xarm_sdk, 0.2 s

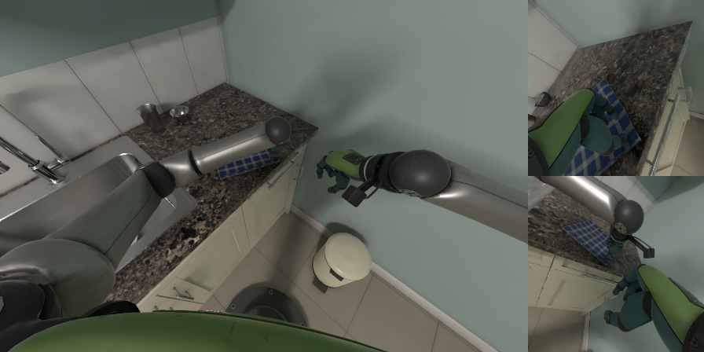R 432 -108 125, 12 9 -99, 79 59 14, 18, tips 15 23 125, 15 70 126, 6 43 75, -10 40 66, -21 39 59. L 615 63 18, 0 1 -100, -93 -36 -1, 15, tips 15 -26 124, 15 -68 125, 7 -43 73, -10 -40 64, -21 -39 58. Camera 123 11 533, 59 9 -80, 15 -99 0
right.set_servo_cartesian([431.7, -108.1, 124.5, 171.8, 0.1, 126.8])
right.set_gripper_position(161)
right.move_thumb(15.1, 23.2, 124.9)
right.move_index(15.4, 69.5, 125.8)
right.move_middle(6.4, 43.4, 74.5)
right.move_ring(-9.8, 40.1, 66.0)
right.move_little(-20.9, 39.3, 59.4)
left.set_servo_cartesian([615.0, 62.7, 17.6, -179.6, 0.5, -68.6])
left.set_gripper_position(129)
left.move_thumb(15.1, -25.8, 124.2)
left.move_index(15.0, -67.8, 125.0)
left.move_middle(6.6, -42.9, 73.3)
left.move_ring(-9.7, -39.8, 64.1)
left.move_little(-21.2, -38.8, 57.9)

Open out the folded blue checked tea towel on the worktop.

right.move_thumb(15.2, 23.2, 124.9)
right.move_index(15.3, 69.5, 125.8)
right.move_middle(6.2, 43.6, 74.5)
right.move_ring(-9.6, 39.9, 65.9)
right.move_little(-21.0, 39.3, 59.7)
left.set_servo_cartesian([615.0, 62.7, 19.1, -179.6, 0.5, -68.6])
left.set_gripper_position(165)
left.move_thumb(15.1, -22.5, 124.2)
left.move_index(14.5, -69.7, 125.1)
left.move_middle(6.6, -43.1, 74.8)
left.move_ring(-9.7, -39.8, 65.8)
left.move_little(-21.1, -38.8, 59.6)
